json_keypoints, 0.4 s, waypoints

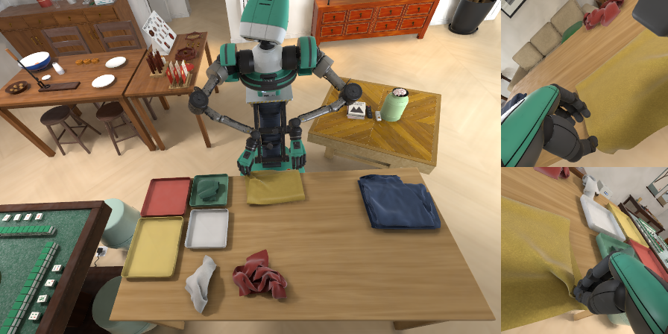R 481 -140 25, 12 -7 -99, 85 -50 14, 0, tips 16 44 124, 22 48 125, 4 52 127, -13 47 122, -28 49 110. L 469 112 67, 14 1 -99, -99 -7 -14, 30, tips 15 -24 124, 21 -69 125, 4 -70 125, -12 -69 122, -27 -72 110. Base. Camera 1280 -20 1108, -61 -8 -79, -1 100 -9
{"right": {"points": [466.8, -131.8, 144.1, 472.3, -135.3, 23.9, 489.4, -145.3, 26.6], "thumb": [15.9, 44.4, 123.9], "index": [22.3, 47.9, 124.6], "middle": [3.9, 52.4, 127.4], "ring": [-12.7, 46.9, 121.7], "little": [-28.1, 49.1, 109.6]}, "left": {"points": [452.4, 111.8, 185.7, 443.7, 110.8, 63.4, 493.5, 114.1, 70.2], "thumb": [15.0, -24.2, 124.2], "index": [21.0, -69.4, 125.3], "middle": [4.2, -69.8, 125.0], "ring": [-12.2, -69.4, 122.0], "little": [-27.2, -71.6, 109.5]}, "base": [0.0, 0.0, 0.000]}

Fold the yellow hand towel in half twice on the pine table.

{"right": {"points": [466.8, -131.8, 143.7, 472.3, -135.4, 23.5, 489.4, -145.4, 26.3], "thumb": [17.7, 65.2, 114.6], "index": [20.0, 37.9, 119.8], "middle": [4.8, 41.5, 121.7], "ring": [-12.7, 46.8, 121.7], "little": [-28.0, 49.1, 109.5]}, "left": {"points": [452.8, 112.5, 193.5, 444.1, 111.7, 71.2, 493.7, 115.1, 77.9], "thumb": [15.1, -23.6, 124.0], "index": [20.9, -69.7, 125.4], "middle": [4.2, -70.0, 125.0], "ring": [-13.0, -68.8, 122.0], "little": [-27.1, -71.8, 109.5]}, "base": [-0.2, 0.0, 0.000]}
